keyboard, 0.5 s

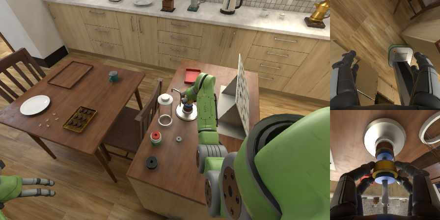R 140 671 646, -11 87 49, -97 0 -22, 41, tips 19 -28 146, 18 28 146, -18 29 146, -18 -29 146. L -451 594 116, 0 100 0, 88 0 47, 126, tips 18 74 147, 18 -74 147, -18 -74 147, -18 74 147. Base. Head -28 50. Camera 796, 0 77 64, 100 0 0

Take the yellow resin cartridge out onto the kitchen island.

R> d2 r78 s1 x15
